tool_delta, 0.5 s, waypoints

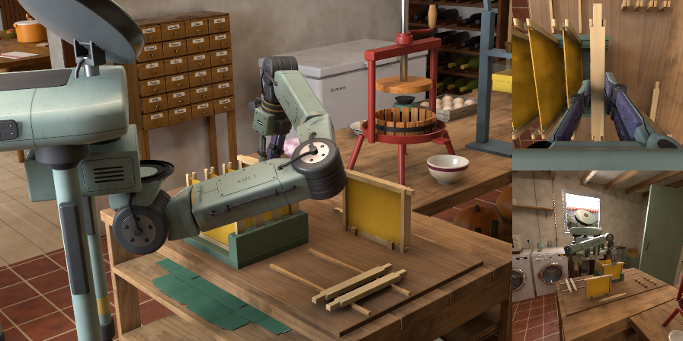R 1 561 1763, -16 97 20, 78 0 63, 21. Base. Camera 1583, -2 31 95, 100 5 0

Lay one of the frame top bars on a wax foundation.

R499500505500500500479 B500500500
